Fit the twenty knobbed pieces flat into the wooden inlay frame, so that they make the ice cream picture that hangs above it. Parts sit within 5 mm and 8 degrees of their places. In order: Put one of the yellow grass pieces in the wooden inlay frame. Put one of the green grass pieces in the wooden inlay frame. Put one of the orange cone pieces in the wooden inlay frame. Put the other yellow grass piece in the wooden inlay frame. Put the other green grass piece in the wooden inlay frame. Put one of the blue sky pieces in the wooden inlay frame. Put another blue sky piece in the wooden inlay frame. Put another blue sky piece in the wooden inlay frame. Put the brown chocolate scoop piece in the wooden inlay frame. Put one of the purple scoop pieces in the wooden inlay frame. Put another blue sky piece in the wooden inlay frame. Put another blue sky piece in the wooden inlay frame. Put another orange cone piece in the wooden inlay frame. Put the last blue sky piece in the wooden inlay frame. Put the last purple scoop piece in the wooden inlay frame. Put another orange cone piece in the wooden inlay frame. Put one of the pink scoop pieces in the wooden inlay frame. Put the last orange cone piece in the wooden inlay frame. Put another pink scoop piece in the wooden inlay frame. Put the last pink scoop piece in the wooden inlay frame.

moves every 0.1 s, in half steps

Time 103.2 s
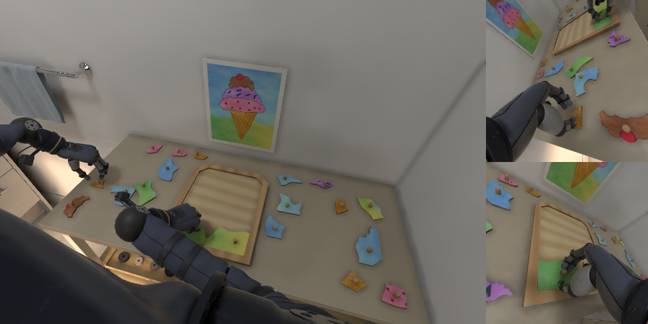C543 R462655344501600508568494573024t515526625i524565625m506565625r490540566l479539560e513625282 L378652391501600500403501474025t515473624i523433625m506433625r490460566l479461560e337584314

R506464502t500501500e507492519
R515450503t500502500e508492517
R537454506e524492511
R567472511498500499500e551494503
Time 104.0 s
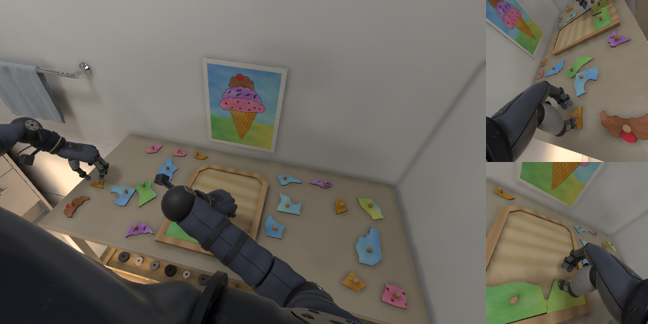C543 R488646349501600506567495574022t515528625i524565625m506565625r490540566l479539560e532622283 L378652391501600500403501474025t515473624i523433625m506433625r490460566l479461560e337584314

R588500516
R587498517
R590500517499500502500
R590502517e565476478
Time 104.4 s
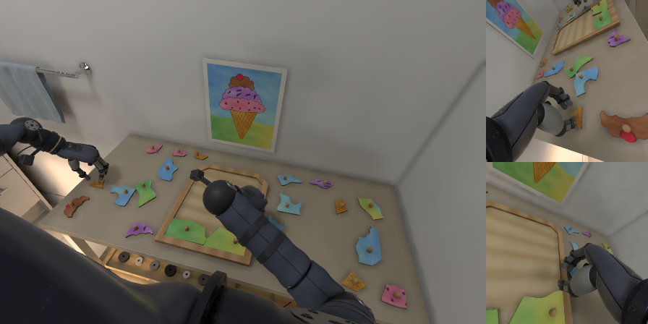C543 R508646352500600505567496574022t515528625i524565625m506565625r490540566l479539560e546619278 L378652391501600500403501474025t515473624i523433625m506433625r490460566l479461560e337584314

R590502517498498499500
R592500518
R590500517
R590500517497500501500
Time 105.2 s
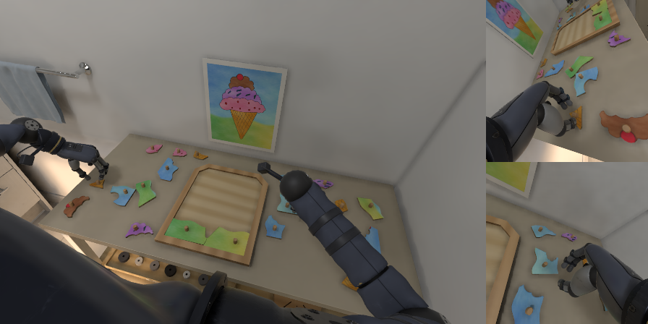C543 R548646360500600503565497576022t515528625i524565625m506565625r490540566l479539560e569606268 L378652391501600500403501474025t515473624i523433625m506433625r490460566l479461560e337584314

R590500517
R592500518498498499500
R592500518
R590498517
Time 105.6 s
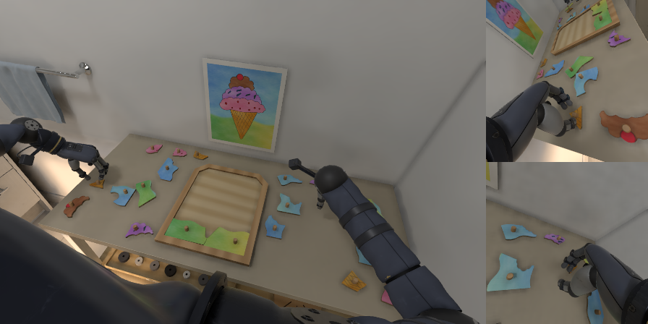C543 R568646364500600502565498576022t515528625i524565625m506565625r490540566l479539560e575601266 L378652391501600500403501474025t515473624i523433625m506433625r490460566l479461560e337584314

R591498515500500500500
R591498515e519472503
R590498517498500499500
R590500517
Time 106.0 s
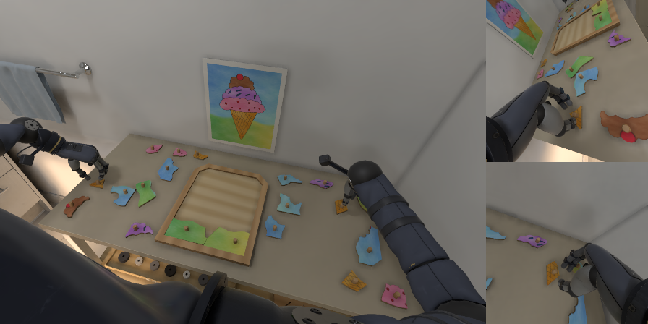C543 R588646367501600501565499576022t515528625i524565625m506565625r490540566l479539560e578595267 L378652391501600500403501474025t515473624i523433625m506433625r490460566l479461560e337584314

R588502516499498502500
R589502514
R582506514
R569514512499500497500
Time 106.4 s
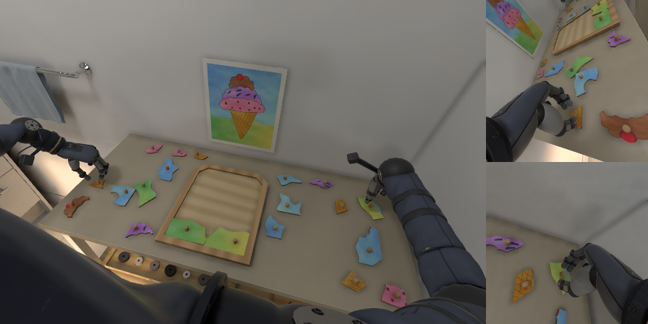C543 R607647370499600500564501577022t515528625i524565625m506565625r490540566l479539560e579592271 L378652391501600500403501474025t515473624i523433625m506433625r490460566l479461560e337584314

R547522509
R521528504
R502524501500500500500
hold
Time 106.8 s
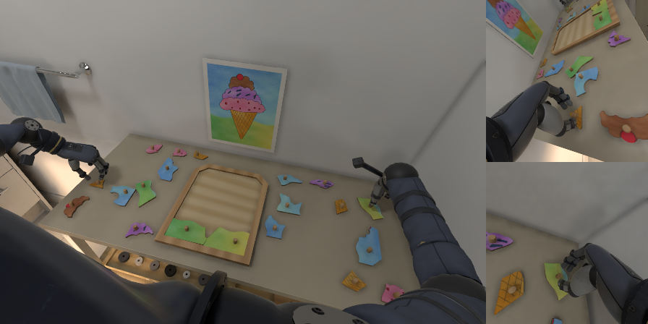C543 R611652371500600499564501577022t515528625i524565625m506565625r490540566l479539560e577593275 L378652391501600500403501474025t515473624i523433625m506433625r490460566l479461560e337584314

hold
R500500500
hold
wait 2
L498512499
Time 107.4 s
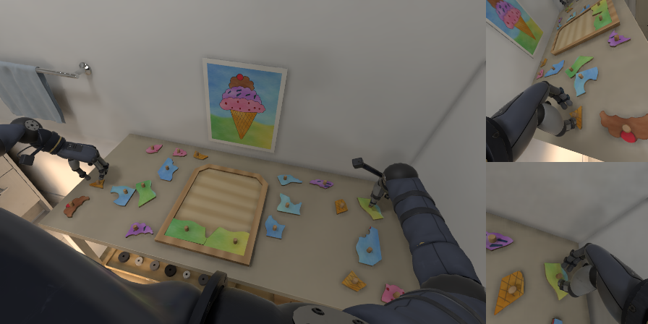C543 R611652371500600499564500577022t515528625i524565625m506565625r490540566l479539560e577593275 L378652391501600500403501474025t515473624i523433625m506433625r490460566l479461560e337584314

L496524499
L497524501
L500520500
L500514500
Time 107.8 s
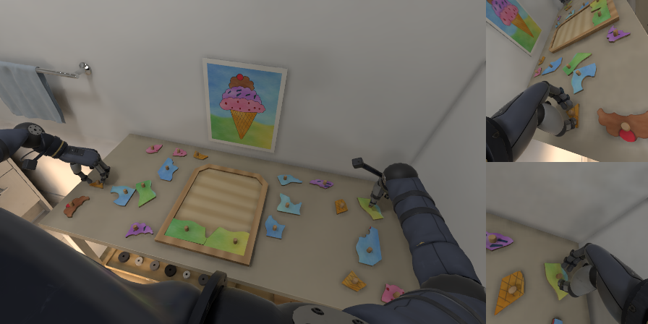C543 R611652371500600499564500577022t515528625i524565625m506565625r490540566l479539560e577593275 L378657391501600500403501474025t515473624i523433625m506433625r490460566l479461560e339586314

L498510499
hold
hold
hold
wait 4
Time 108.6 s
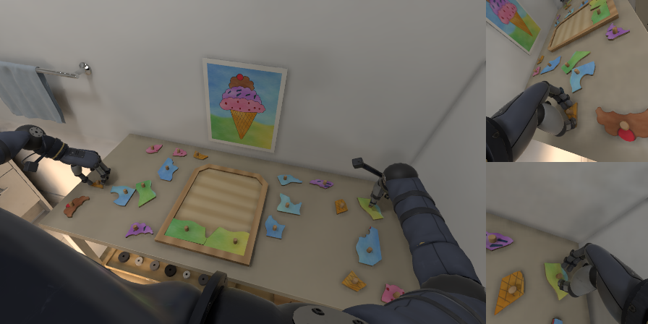C543 R611652371500600499564500577022t515528625i524565625m506565625r490540566l479539560e577593275 L377658391501600500403501474025t515473624i523433625m506433625r490460566l479461560e339587314

Lt500495500i500504500m500505500
hold
Lm500505500
Lt500496500i500504500m500505500
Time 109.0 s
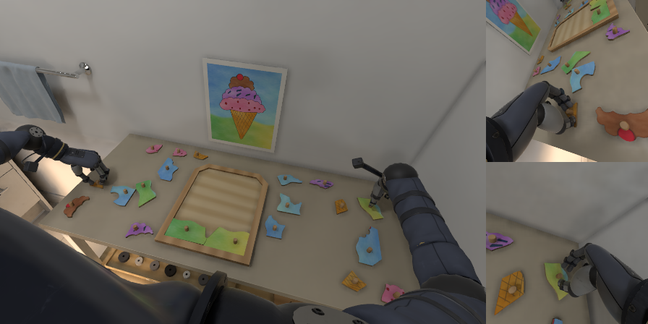C543 R611652371500600499564500577022t515528625i524565625m506565625r490540566l479539560e577593275 L377658391501600500403501474016t515469624i523437625m506438625r490460566l479461560e339587314

Lt500496500i500504500m500505500
Li500504500m500505500
Lt500496500i500504500m500506500
Lt499496500i500504500m500506500
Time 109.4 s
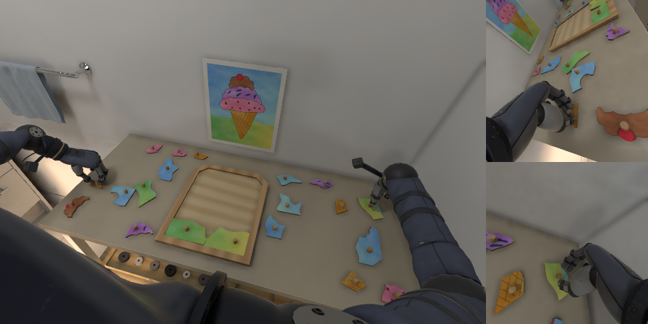C543 R611652371500600499564500577022t515528625i524565625m506565625r490540566l479539560e577593275 L377658391501600500403501474007t516465625i523442625m506444626r490460566l479461560e339587314

Lt499501500i500504500m500501499
Li500505500
Lt500495498i500501499m500504498
Lt501489497i499501499m500506498r500499498l501499498
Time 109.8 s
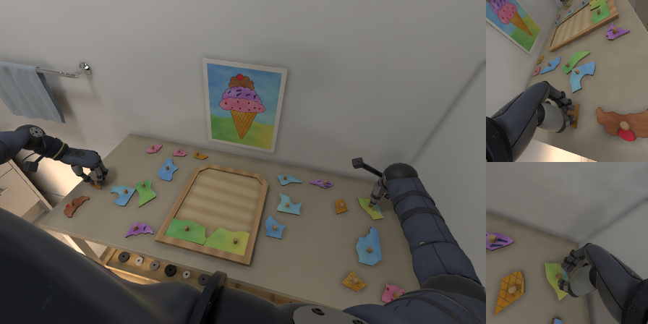C543 R611652371500600499564500577022t515528625i524565625m506565625r490540566l479539560e577593275 L377658391501600500403501474005t515466624i524445625m507446625r490460566l479461560e339587314

Lt501490498i500499499m500505499r500500497
Lt501492498i499501499l501500497
Lt500494498i499503499m499504499r500500497l500500498
Lr500500497l500500498
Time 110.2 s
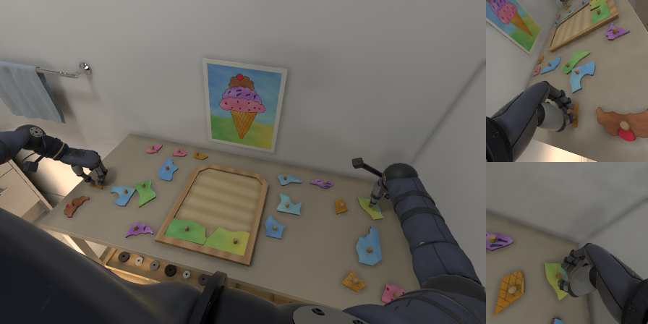C543 R611652371500600499564500577022t515528625i524565625m506565625r490540566l479539560e577593275 L377658391501600500403501474004t516464624i523443625m506446626r490460562l479461557e339587314

Lt500494498l500500498
Lr500499497l500500498
hold
hold
Lm500503499r500499499l500499499
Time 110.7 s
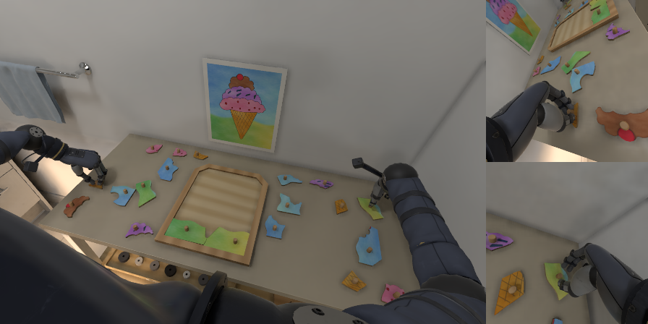C543 R611652371500600499564500577022t515528625i524565625m506565625r490540566l479539560e577593275 L377658391501600500403501474004t516464624i523443625m506447626r490459559l479460554e339587314

L500492500
L502480501
L502464501
L501446498
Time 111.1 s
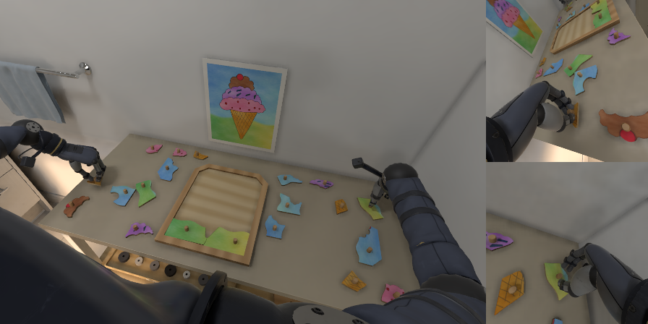C543 R611652371500600499564500577022t515528625i524565625m506565625r490540566l479539560e577593275 L378652391501600500403501474004t516464624i523443625m506447626r490458558l478460554e338585314

L517444492500494500500
L547458481500484500500
L569476469500478500500e478470483
L579490464500476500500
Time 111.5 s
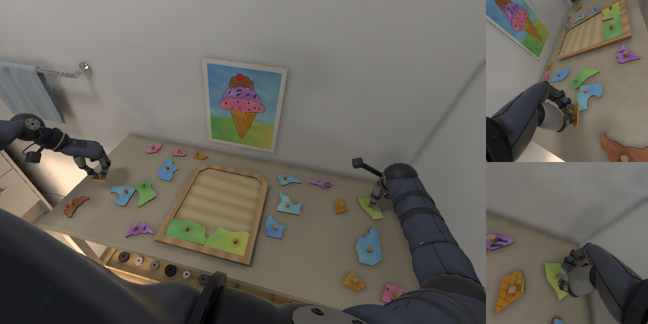C543 R611652371500600499564500577022t515528625i524565625m506565625r490540566l479539560e577593275 L386645387500600500407500464004t516464624i523443625m506447626r490458558l478460554e333578311

L581500465500474500500
L581502465501472498500
L583500466501474498500t499493498i500504499m500503498
L583498466500474500500
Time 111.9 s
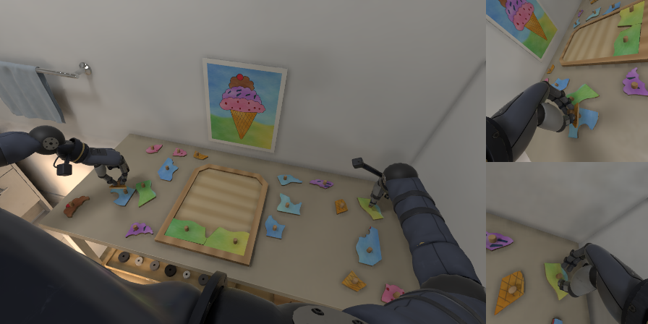C543 R611652371500600499564500577022t515528625i524565625m506565625r490540566l479539560e577593275 L407645378500600501417500445004t516464624i524444625m506447626r490458558l478460554e333578310

L581500465500474500500l500499499
L580500467501474498500t499492498m500504498r500499499
L580502467500474500500r500499498l500499498
L579500468500472500500
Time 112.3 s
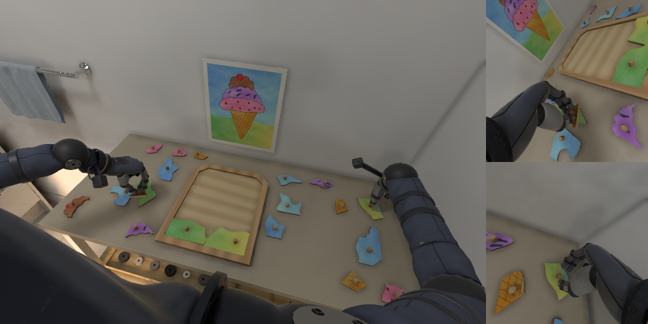C543 R611652371500600499564500577022t515528625i524565625m506565625r490540566l479539560e577593275 L425645371500600501429500429003t515464624i524444625m507446626r490457557l478458552e338588311

L579498468501472498500t500492497
L580498467502474501500i499504498
L581500465502474501500
L580500467502474501500
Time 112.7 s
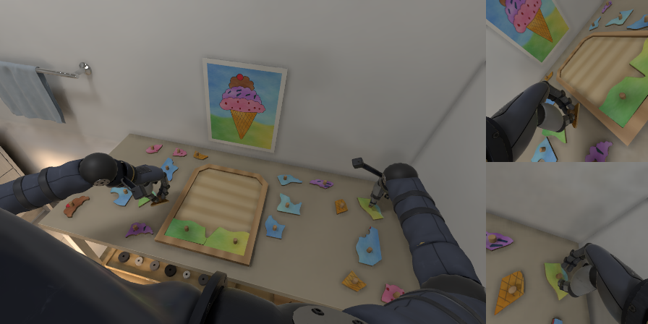C543 R611652371500600499564500577022t515528625i524565625m506565625r490540566l479539560e577593275 L442645363500600502445501416003t515463624i524444625m507446626r490457557l478458551e352605312

L581500465500474500500
L581498465500474500500
L581500465502474501500t500493498i499503499
L582502468502474501500i499504499
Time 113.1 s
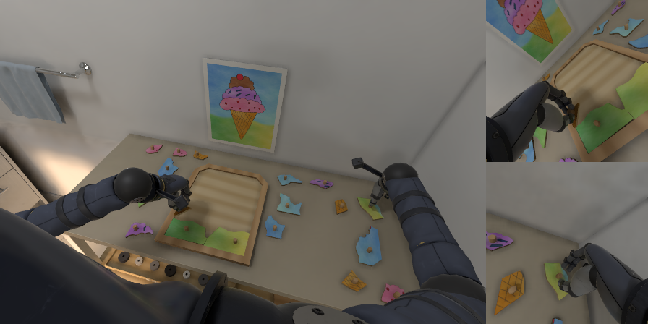C543 R611652371500600499564500577022t515528625i524565625m506565625r490540566l479539560e577593275 L460645356499600502463502407003t515463624i524444625m507446626r490457557l478458551e374619311

L582502468502474501500
L581502465502476501500e603528494
L572512468501478498500t501493498e586518490
L553528478501484498500t501492498
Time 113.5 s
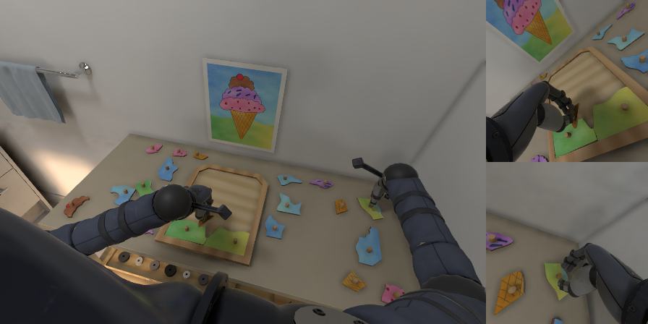C543 R611652371500600499564500577022t515528625i524565625m506565625r490540566l479539560e577593275 L477647349499600503481503402003t516464624i524444625m507447626r490457557l478458551e395625309

L531538487500490500500t501493499
L511536495t500494499i499503499m499503499
L500524500r500500501l501501501
hold
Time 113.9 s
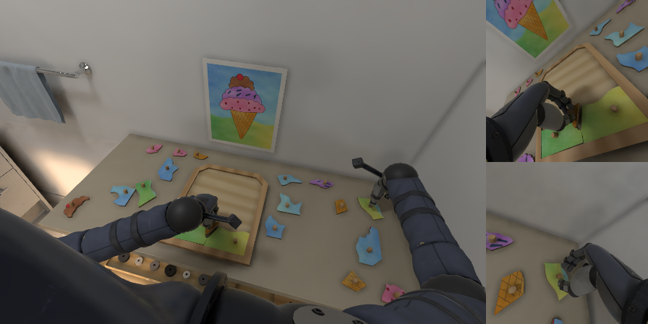C543 R611652371500600499564500577022t515528625i524565625m506565625r490540566l479539560e577593275 L479653348499600503484503401003t515464625i524444625m506447626r490457557l478459552e399627306

L500502500
hold
hold
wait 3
L499500497500498500500
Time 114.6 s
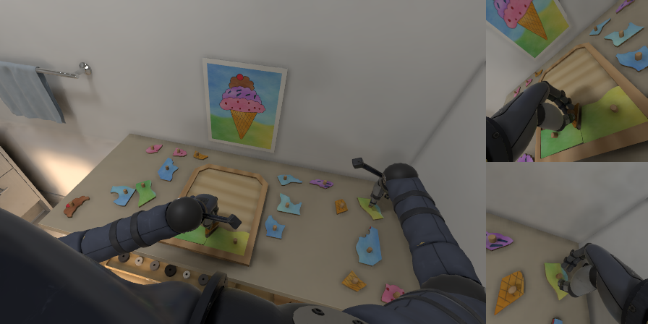C543 R611652371500600499564500577022t515528625i524565625m506565625r490540566l479539560e577593275 L480653348499600503483503401003t515464625i524444625m506447626r490457558l479459552e399627306

L501502496498494499500
L502504497498492499500
L501504498
L500506500500498500500
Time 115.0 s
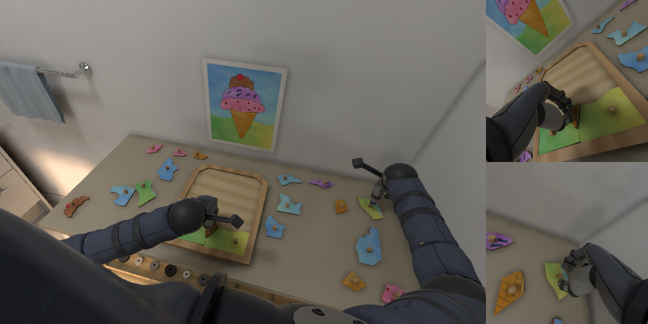C543 R611652371500600499564500577022t515528625i524565625m506565625r490540566l479539560e577593275 L480654347499600502488502401003t515464625i524444625m506447626r490457558l479459552e400627305

L500508500
L500508500
L498508499
hold
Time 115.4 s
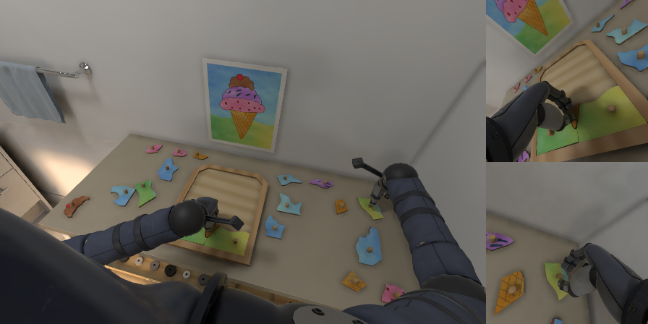C543 R611652371500600499564500577022t515528625i524565625m506565625r490540566l479539560e577593275 L480656347499600502488502401003t515464625i524444625m506447626r490457558l479459552e400628304

hold
L500500500
hold
hold
L500500500
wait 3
L499500497
L498500496
hold
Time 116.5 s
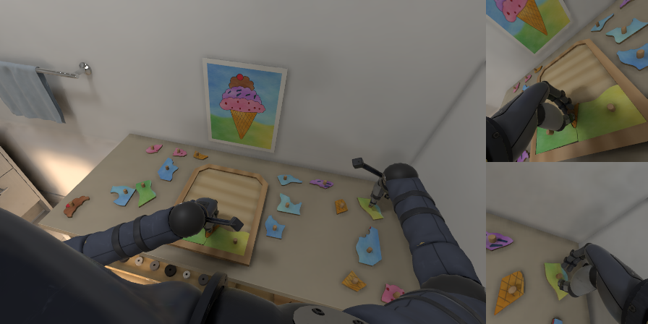C543 R611652371500600499564500577022t515528625i524565625m506565625r490540566l479539560e577593275 L480656347499600502488502401003t515464625i524444625m506447626r490457558l479459552e400628304

hold
L498502499
hold
hold
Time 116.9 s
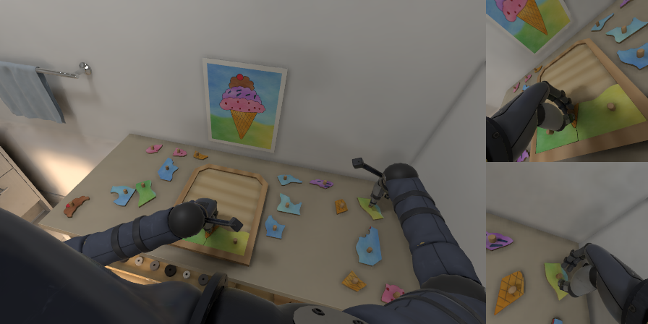C543 R611652371500600499564500577022t515528625i524565625m506565625r490540566l479539560e577593275 L479656347499600502488502401003t515464625i524444625m506447626r490457558l479459552e400628304

hold
L500500500
hold
L500500500500498500500
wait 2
Lt500497499i499502499m500501499
Lt501500500i500501500m500501500
Lt500502500i500498500m500498500
Lt500503500i500497500m500497500
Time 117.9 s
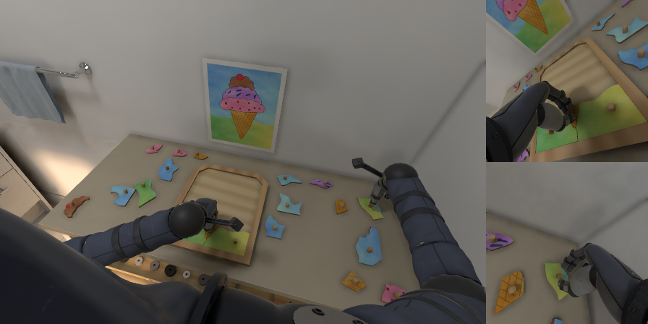C543 R611652371500600499564500577022t515528625i524565625m506565625r490540566l479539560e577593275 L479656347499600502489502401005t516465625i524443625m506446626r490457558l479459552e400628304

Lt500504500i500496500m500496500
Lt500507500i500492500m500489500r500500502l500500502
Lt500505500i500495500r500500503l501502503
Lm500493500r500502506
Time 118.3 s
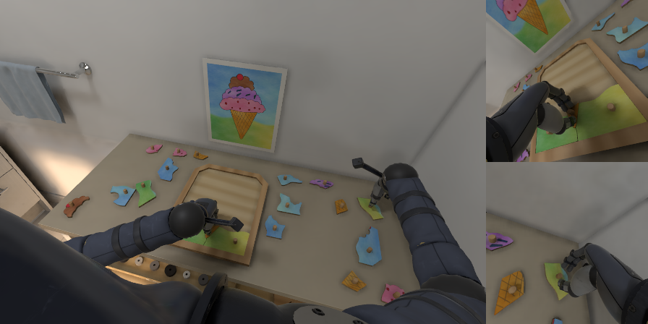C543 R611652371500600499564500577022t515528625i524565625m506565625r490540566l479539560e577593275 L479656347499600502489502401020t515471625i524436625m506437626r490458559l479460554e400628304

Li500499500l501502503
Lr500500502l500500502
Lr500500502l500500502
Lr500500502l500500502
Lr500501503
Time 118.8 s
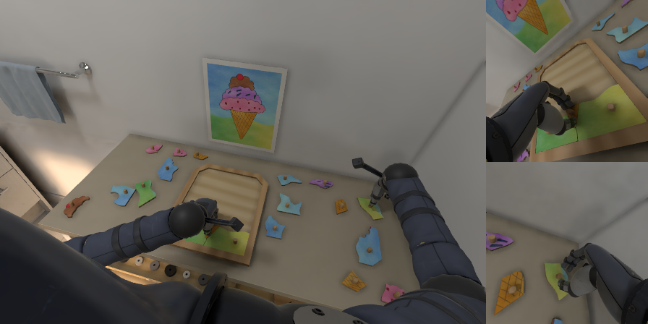C543 R611652371500600499564500577022t515528625i524565625m506565625r490540566l479539560e577593275 L479656347499600502489502401022t515472625i524435625m506435626r490459565l479462558e400628304

hold
Ll500499501
L500492500
L500480500
L496464502500502500500
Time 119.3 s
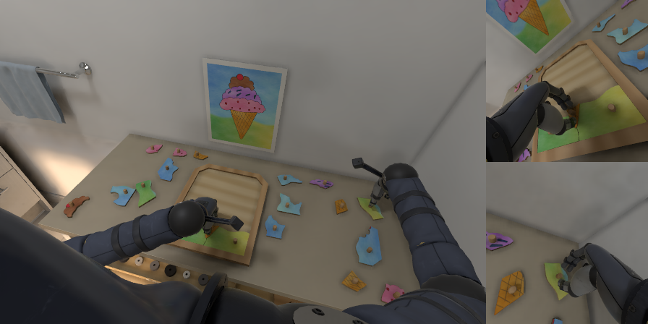C543 R611652371500600499564500577022t515528625i524565625m506565625r490540566l479539560e577593275 L479654347499600502489502401022t515472625i524435625m506435626r490460566l479461559e400628304

L491450506e500492522
L473456518499508502500
L449476533499518502500
L432492544498524499500
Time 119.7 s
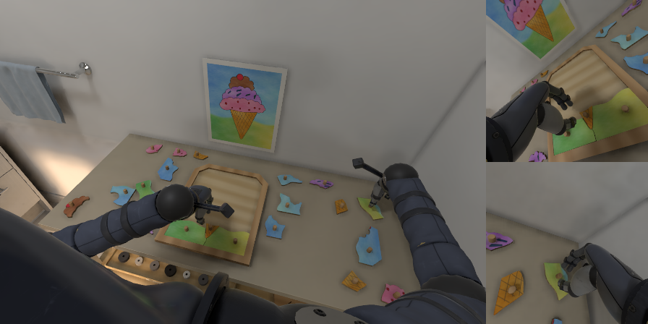C543 R611652371500600499564500577022t515528625i524565625m506565625r490540566l479539560e577593275 L474646351499600502481501402022t515472625i524435625m506434626r490460566l479461559e395625309

L426498549498524499500
L428498550500524500500
L431498550500526500500e410460519
L429498549500526500500e410452517
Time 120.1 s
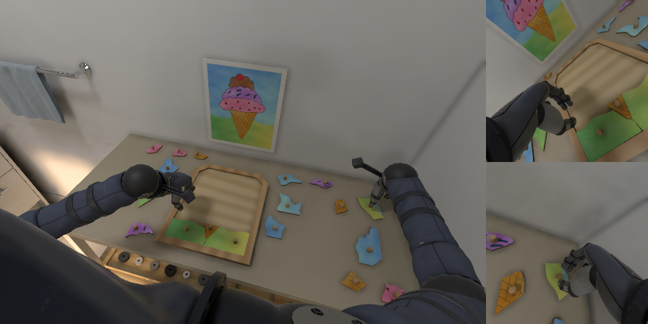C543 R611652371500600499564500577022t515528625i524565625m506565625r490540566l479539560e577593275 L458646362499600501463501407022t515472625i524435625m506434626r490460566l479461559e375618313

L427498548500524500500
L426500547498524499500
L426502547498524499500
L426500547498524499500
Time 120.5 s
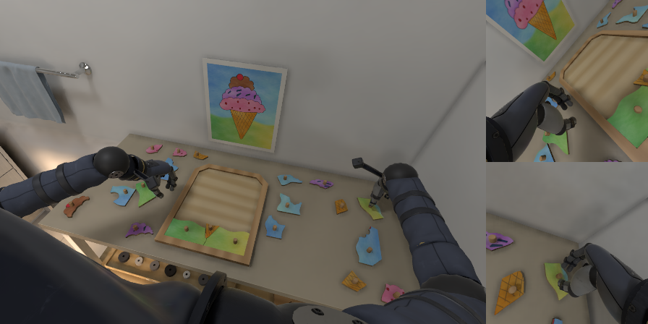C543 R611652371500600499564500577022t515528625i524565625m506565625r490540566l479539560e577593275 L441645372499600501446500416022t515472625i524435625m506434626r490460566l479461559e357607315

L426500549500524500500
L426500549500524500500
L426500549498524499500
L434504545498522499500
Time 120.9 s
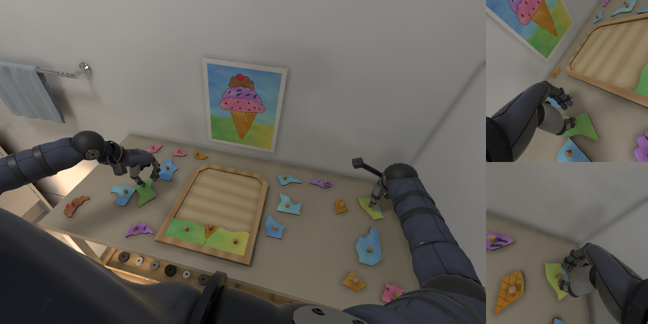C543 R611652371500600499564500577022t515528625i524565625m506565625r490540566l479539560e577593275 L425646383499600500431500428022t515472625i524435625m506434626r490460566l479461559e346595316

L447516537500518500500
L464526524500514500500
L486530510
L497524501
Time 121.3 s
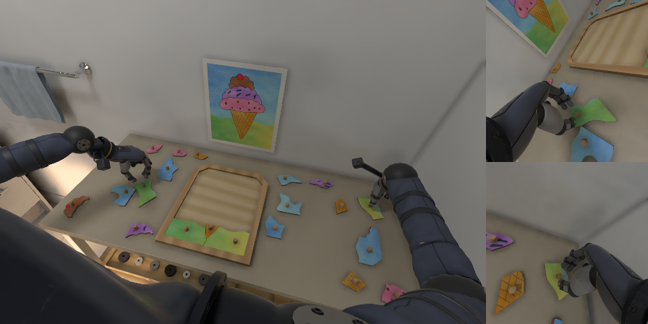C543 R611652371500600499564500577022t515528625i524565625m506565625r490540566l479539560e577593275 L417650389500600500424500435022t515472625i524435625m506434626r490460566l479461559e344592317

L501512498
hold
hold
hold
hold
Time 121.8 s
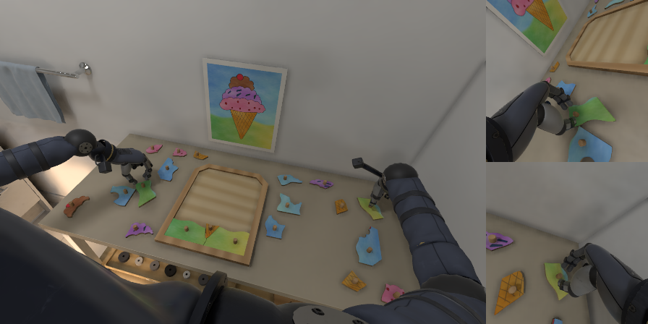C543 R611652371500600499564500577022t515528625i524565625m506565625r490540566l479539560e577593275 L417652389500600500424500435022t515472625i524435625m506434626r490460566l479461559e345593316

R503510499
R506522499
R504524501
R502522501
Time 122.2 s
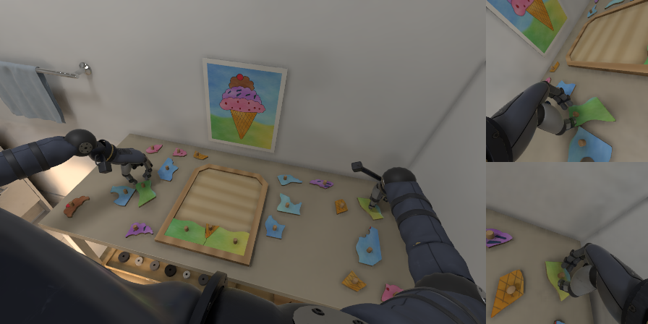C543 R612656371500600499564501577022t515528625i524565625m506565625r490540566l479539560e576594276 L417652389500600500424500435022t515472625i524435625m506434626r490460566l479461559e345593316

R502516501
R501510498
R501504498
hold
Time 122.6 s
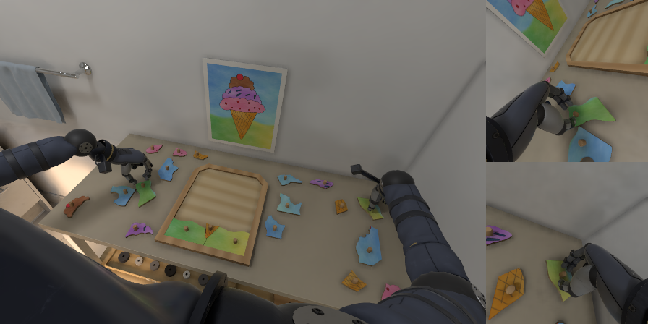C543 R612658371500600499564500577022t515528625i524565625m506565625r490540566l479539560e575595277 L417652389500600500424500435022t515472625i524435625m506434626r490460566l479461559e345593316

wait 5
Rt500506500i500495500m500496500
hold
Rt500506500i500495500m500496500
Rt500505500i500495500m500496500
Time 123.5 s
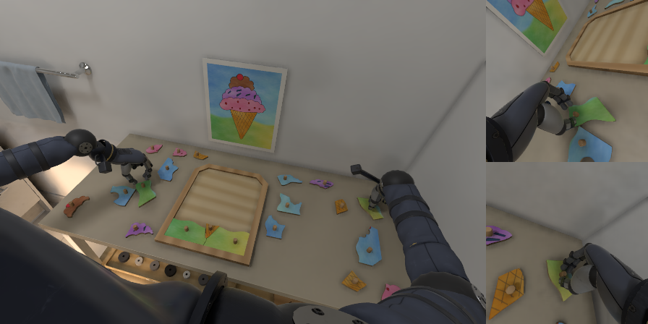C543 R612658371500600499564500577012t515534625i524560626m506561625r490540566l479539560e575595277 L417652389500600500424500435022t515472625i524435625m506434626r490460566l479461559e345593316

Rt500505500i500495500m500496500
Rt500505500i500494500m500496500
Rt500501499i500499499m500495500
Rt500500499m500495500
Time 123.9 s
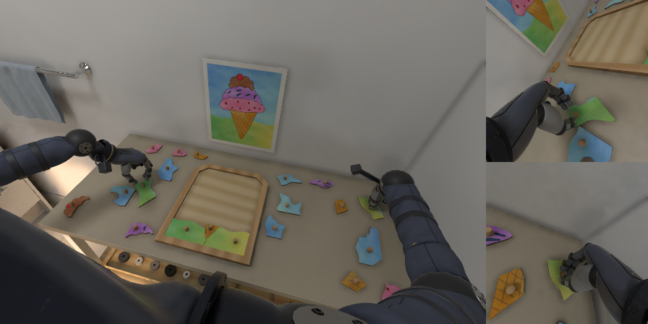C543 R612658371500600499564500577006t515536625i524557626m506556625r490540566l479539560e575595277 L417652389500600500424500435022t515472625i524435625m506434626r490460566l479461559e345593316

Rm500495500
Rt501506499i499497500m500500499
Rt501511497i499495499m500500498r500501498l500501498
Rm500500499r500500497l500500497
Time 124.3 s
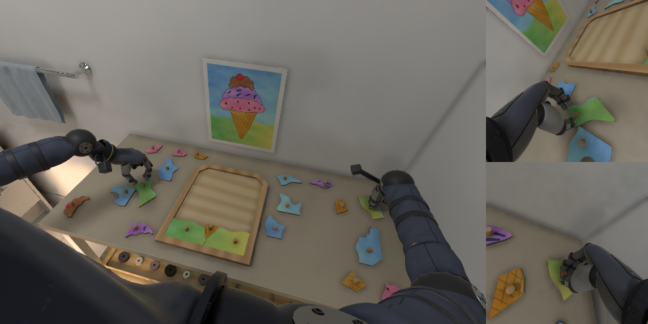C543 R612658371500600499564500577004t515538624i524557626m506556625r490540565l479539559e575595277 L417652389500600500424500435022t515472625i524435625m506434626r490460566l479461559e345593316

Rt501508498i499494498m500498499
Rt501507498r500500497l500500497
Rr500500497
Rl501501498
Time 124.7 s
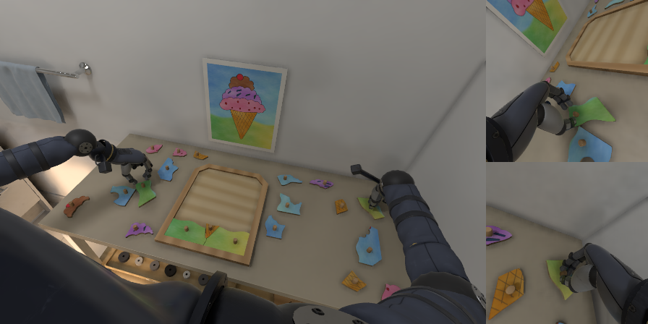C543 R612658371500600499564500577003t514538624i524557626m506555625r490540561l479540555e575595277 L417652389500600500424500435022t515472625i524435625m506434626r490460566l479461559e345593316

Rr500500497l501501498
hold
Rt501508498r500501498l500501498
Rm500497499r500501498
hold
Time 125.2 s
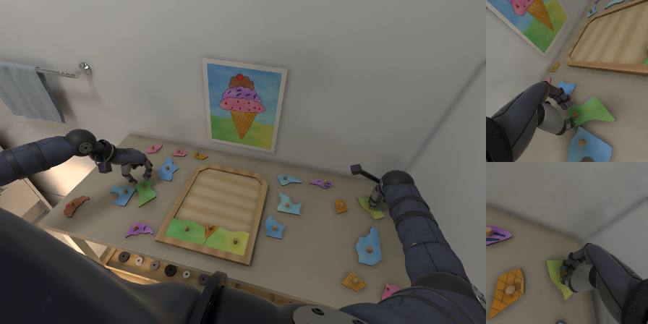C543 R612658371500600499564500577003t514538625i524557626m506555625r491541558l479541553e575595277 L417652389500600500424500435022t515472625i524435625m506434626r490460566l479461559e345593316

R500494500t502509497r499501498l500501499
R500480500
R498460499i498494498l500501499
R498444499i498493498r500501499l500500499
